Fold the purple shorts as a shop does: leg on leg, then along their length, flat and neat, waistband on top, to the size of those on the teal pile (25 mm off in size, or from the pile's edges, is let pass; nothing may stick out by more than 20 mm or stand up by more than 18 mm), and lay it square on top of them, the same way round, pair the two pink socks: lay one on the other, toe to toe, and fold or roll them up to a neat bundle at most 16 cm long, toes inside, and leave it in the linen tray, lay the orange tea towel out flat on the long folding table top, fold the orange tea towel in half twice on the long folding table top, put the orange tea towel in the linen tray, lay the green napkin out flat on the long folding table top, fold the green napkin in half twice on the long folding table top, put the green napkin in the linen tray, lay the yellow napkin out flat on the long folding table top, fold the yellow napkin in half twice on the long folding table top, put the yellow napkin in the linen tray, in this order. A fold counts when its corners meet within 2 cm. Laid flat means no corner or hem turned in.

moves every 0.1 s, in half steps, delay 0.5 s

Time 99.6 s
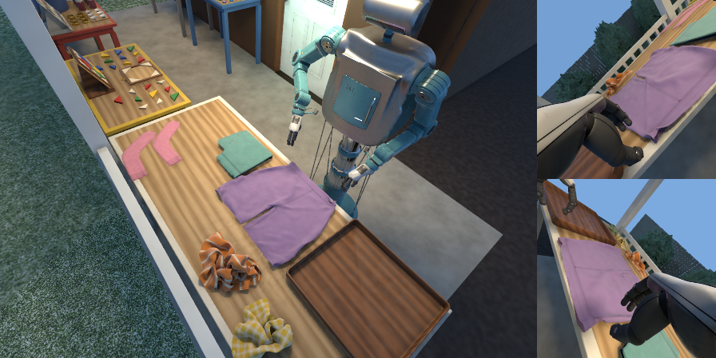C550 R538754526495599486466486407037t516521624i521573625m504572625e545693626 L605759458487599493583514553041t515481624i521425626m504425626e688707516

B498461556
B499469545
B499479531
B499489516
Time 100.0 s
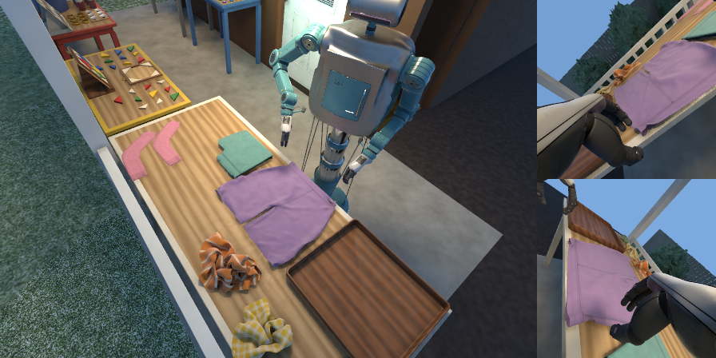C550 R528754524498599486486485402037t516521624i521573625m504572625e513693623 L607759471489599490570514570041t515481624i521425626m504425626e677707546

hold
hold
hold
hold
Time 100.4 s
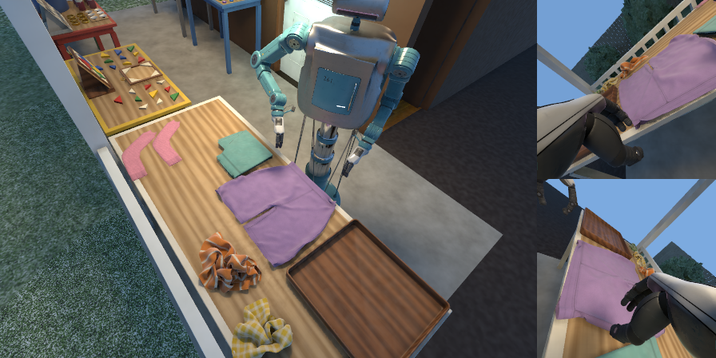C550 R521754522501599485500485401037t516521624i521573625m504572625e493693618 L607759480491599489559514579041t515481624i521425626m504425626e665707564

hold
hold
hold
R495492496500498500500 L492490494501508498500t500498500i500503500m500502500e522506474
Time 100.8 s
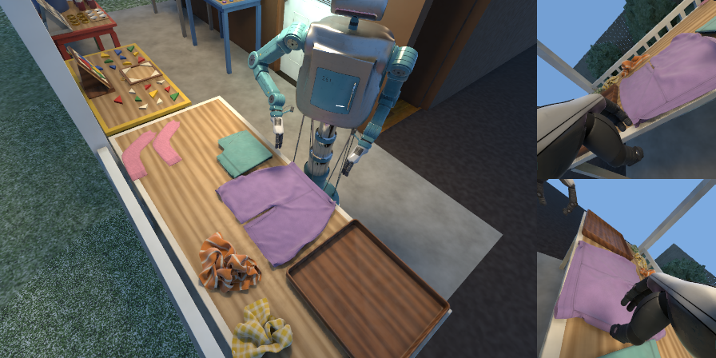C550 R521754521500599485501485401037t516521624i521573625m504572625e492693617 L608759480491599489559514580041t515481624i521425626m504425626e665707565

R489482494500496500500 L481478488501520498500t500495499i500505499m500502499e543512443
R482472491502494501500 L469466482500530497500t500498500i500502500m500502500e559514409
R476466489502494501500 L463460479501536496500m500501500
R471464488503494500500 L459458481504538495500i500499500e532512391
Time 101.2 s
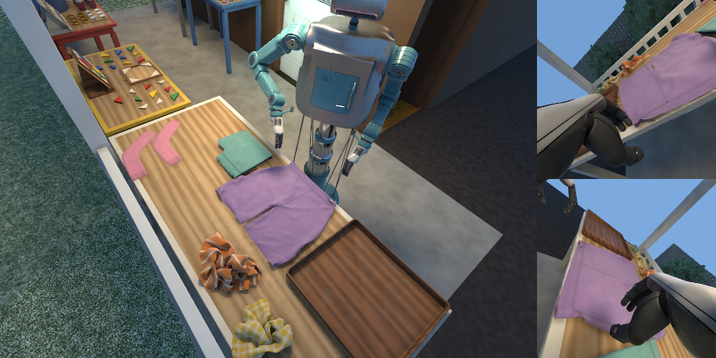C550 R521754521500599485501485401037t516521624i521573625m504572625e492693617 L608759481491599489559514580041t515481624i521425626m504425626e665707565

R468466489501494498500 L456456485504540495500
R470466487500492500500 L457458487501540496500
R471468486502492501500 L456458492502540497500
R469468484502492501500 L455462496504540495500
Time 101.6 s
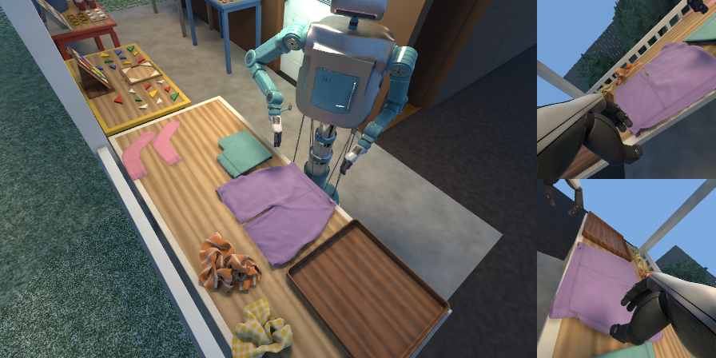C550 R518749520500599486505486401037t516521624i521573625m504572625e486688615 L602753477492599491573513567036t515478624i521428626m504427625e674710549

R465468483503494500500 L452464497504540495500
R463470482503494500500 L451466498502540497500
R464472481500492500500 L452468501502540497500
R467474480500492500500 L451470505501540496500
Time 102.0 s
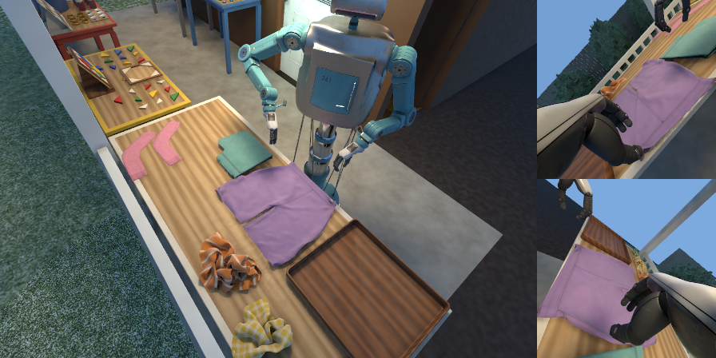C550 R511741517501599487510487401037t516521624i521573625m504572625e478681611 L593744475493600494590509544036t515479624i521428625m504427625e675712528

R467476480502494501500 L448470509501540496500e445496441
R466478479502494501500 L449472511504540495500
R464480478502492501500 L449474511504540495500
R464480478503492500500 L449476511502540497500
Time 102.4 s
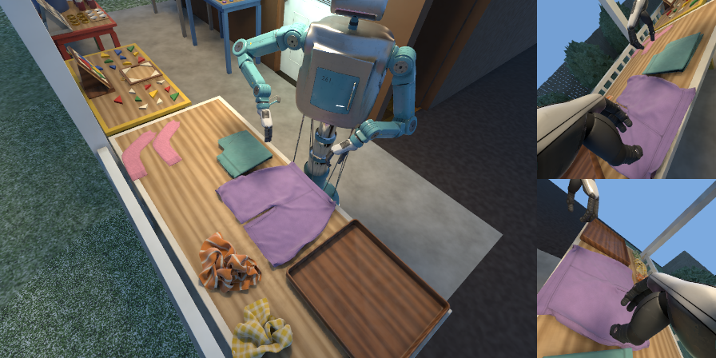C550 R504735513502599488515488402037t516521624i521573625m504572625e472673608 L583737475495600497599505516036t515479624i521428625m504427625e669711511

R465480476503492500500 L448478513501540498500
R464482478502490501500 L448480519501540498500
R462482477502488501500 L445482526500540500500
R459482474502488501500 L440484533500538500500
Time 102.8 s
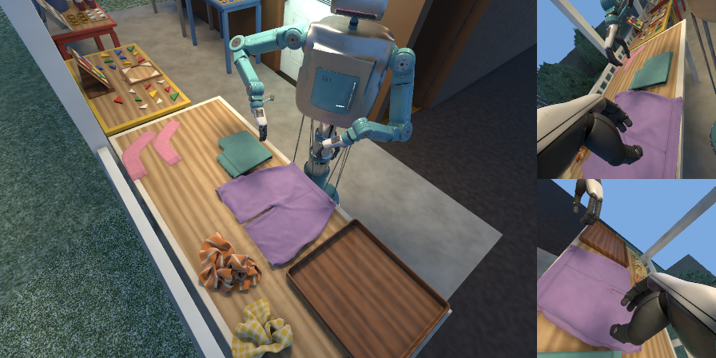C550 R497730509501599490520490403037t516521624i521573625m504572625e469668604 L572731477499600500599501487036t515479624i521428625m504427625e656709499

R459484471502488501500 L437484537500538500500e438470466
R458484469502488501500 L433484542500540500500e440458457
R455486466502488501500 L433484545500540500500
R455486466503488500500 L430484550502540501500
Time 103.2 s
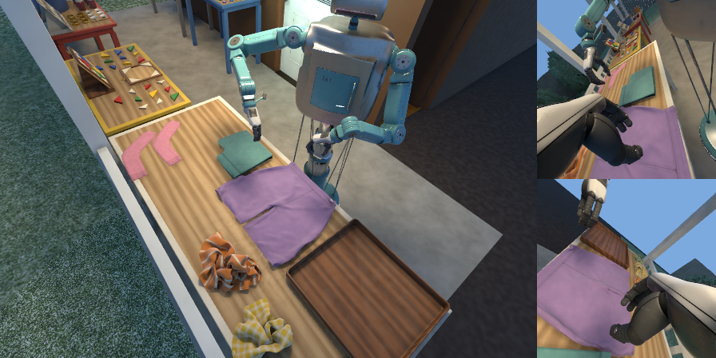C550 R489726505502600492527491404037t516521624i521573625m504572625e467667600 L561727481500600500591500459036t515479624i521428625m504427625e643706491

R455488466503490500500 L427486557502540501500
R454488465502490501500 L420488563500540500500e409456501
R455488466502488501500 L420490563499538502500e412440494
R463492472502490501500 L437492550499530502500e431442495
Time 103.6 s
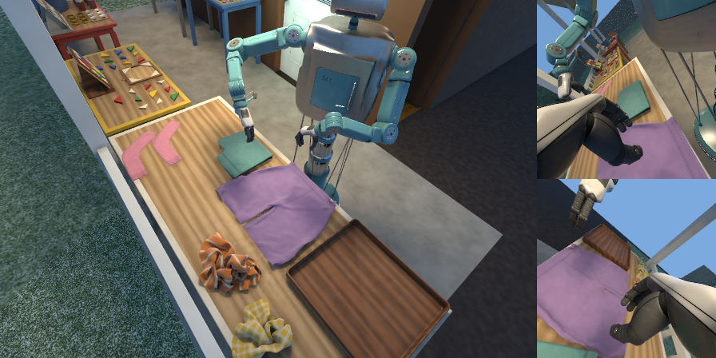C550 R480723498502600493535493407037t516521624i521573625m504572625e467669594 L548724490501600500575499434036t515479624i521428625m504427625e629698484

R474494481500494503500 L458492536502520501500e452456501
R489498492 L480496520502510501500
L492498507
R500500500500500500500
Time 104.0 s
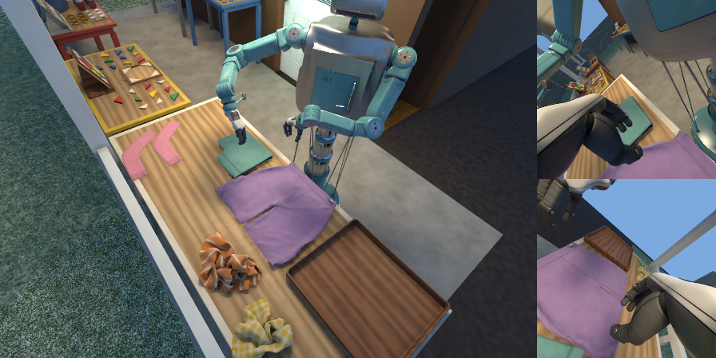C550 R471721491503600495543494410037t516521624i521573625m504572625e467672584 L532721503501600500553499415036t515479624i521428625m504427625e610689484

hold
hold
R498502499 L502504501
R498510499e501516498 L502512501e500514500
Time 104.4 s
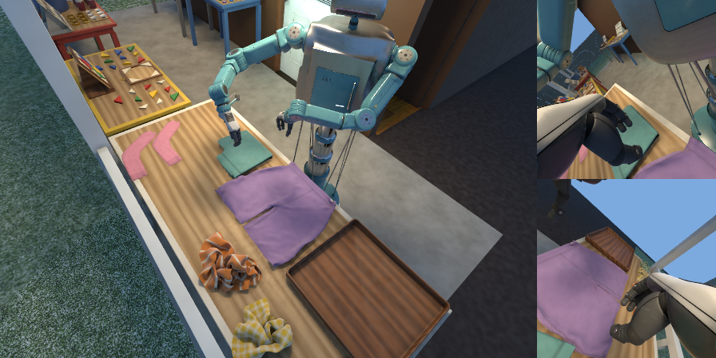C550 R468720489502600495546495411037t516521624i521573625m504572625e467673581 L526720508501600500545500411036t515479624i521428625m504427625e603683484

R500522500e501532498 L500522500e497528500
R500536500e501544498 L498532499e497540500
R498544499e501550498 L499542502e499548502
R500552500e504556498 L500552500e499552502
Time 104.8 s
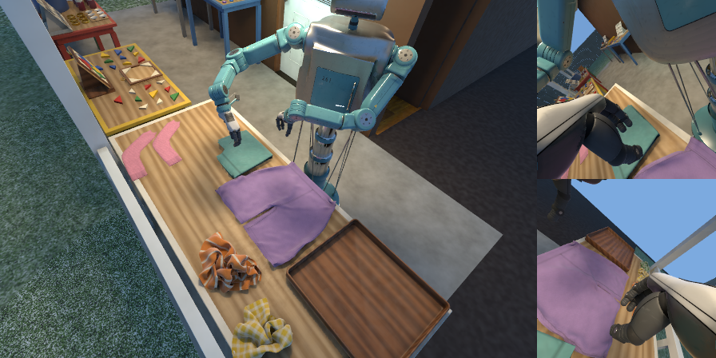C550 R467720489502600495546495411037t516521624i521573625m504572625e467673580 L526720507500600500545500411036t515479624i521428625m504427625e603683484

R500552500e504554498 L500554500e499552502
R500548500e501548498 L500548500e499550502
R500544500e498546499 L500542500e498548499
R500542500e498546499 L500542500e498548496
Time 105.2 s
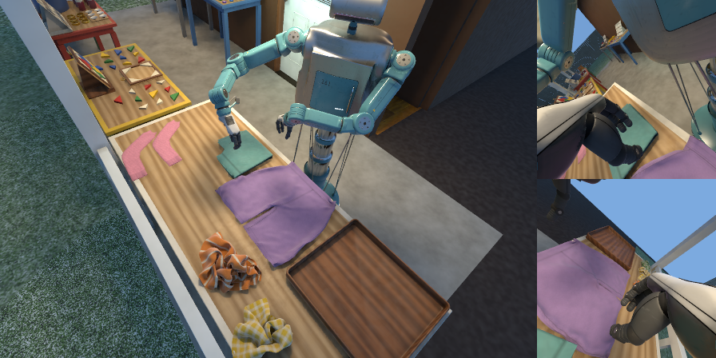C550 R467727488502600495546495411037t516521624i521573625m504572625e468681580 L526727508500600500545500411036t515479624i521428625m504427625e603691485

R500544500e498546499 L500544500e498548496
R499542502e498544499 L500542500e498548496
R499542502e498544499 L500542500e498548496
R500540500e497544498 L500540500e498548496
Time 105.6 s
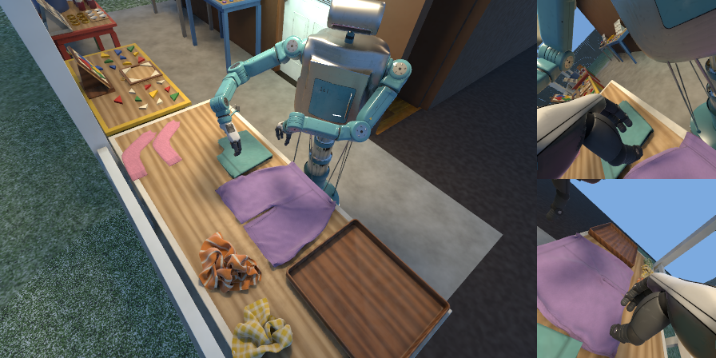C550 R467737488502600495546495411037t516521624i521573625m504572625e468692580 L526737508500600500545500411036t515479624i521428625m504427625e603702485

R501542498501500498500e497544498 L500542500e498548496
R500544500e497544498 L500544500e498548496
R500542500500500500500e497544500 L501544498e498548496
R500542500e497544500 L500540500e499548494
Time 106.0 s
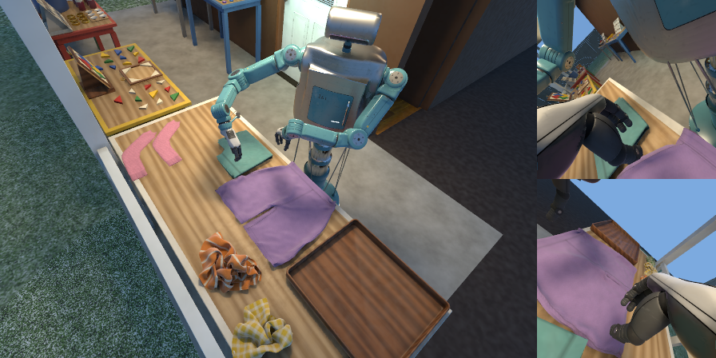C550 R467746489502600495546495411037t516521624i521573625m504572625e468701580 L526746508500600500545500411036t515479624i521428625m504427625e603712484

R500542500e497544500 L500540500e498548493
R500542500e497544500 L500542500e498548493
R500540500e497544500 L500542500e498548493
R500540500e497544500 L500540500e498548493
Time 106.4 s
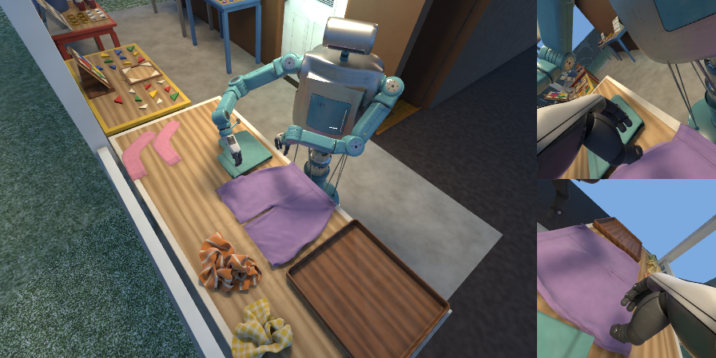C550 R467755489502600496546495411037t516521624i521573625m504572625e467711580 L526755508500600500545500411036t515479624i521428625m504427625e602722483

R500538500e494542501 L500536500e496546492
R500528500e493538502 L500528500e494544491
R500514500 L500516500
hold
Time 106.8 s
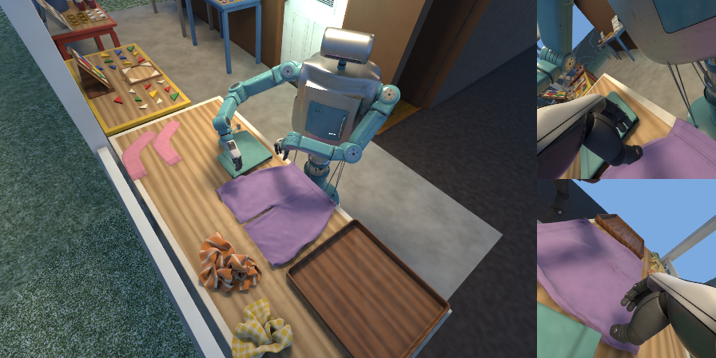C550 R467764489502600496546495411037t516521624i521573625m504572625e467720580 L526764508500600500545500411036t515479624i521428625m504427625e602732482

hold
hold
R500504500500500500500
hold
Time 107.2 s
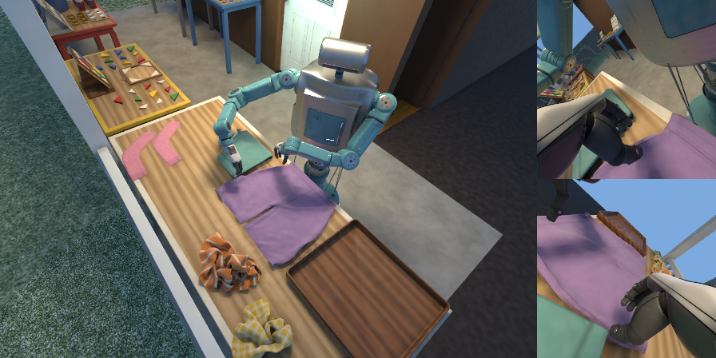C550 R467770488502600496546495411037t516521624i521573625m504572625e465727580 L526770507500600500545500411036t515479624i521428625m504427625e601741480

hold
R492502494500498500500 L497504500500502500500
R480506483502496501500 L493510502500506500500e492496494
R466512472502492501500 L488516503500508500500e488488489
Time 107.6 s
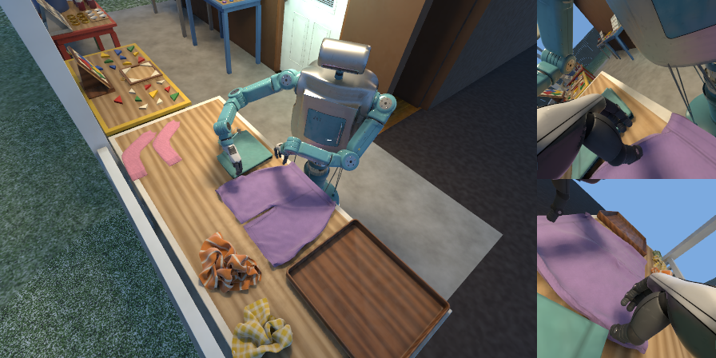C550 R467770489502600496546495411037t516521624i521573625m504572625e466727580 L526770508500600500545500411036t515479624i521428625m504427625e602740480

R457518465503490502500 L486522502500510500500e487482490
R457522465503488502500 L488526503500512500500e486478492
R463528469503486502500 L489532504500512500500e486480495
R470532477503486502500 L490534503500512500500e487482498
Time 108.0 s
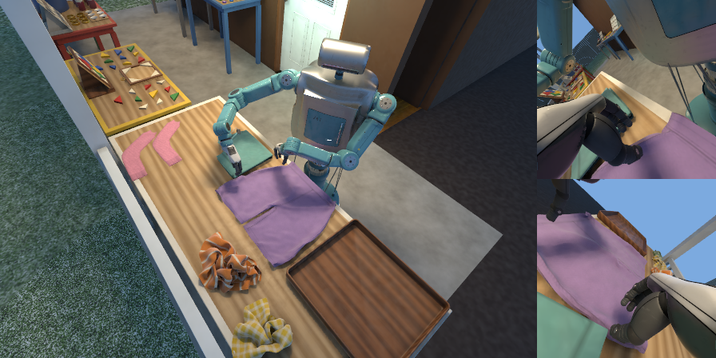C550 R465770487502600496547495412037t516521624i521573625m504572625e466728578 L525771508500600500544500410036t515479624i521428625m504427625e601740480

R476534482502488504500 L489534502500510500500e486484499
R482540487502492504500 L492536501500508500500e487486500
R487546490 L493540500e492490501
R492542494 L496536499
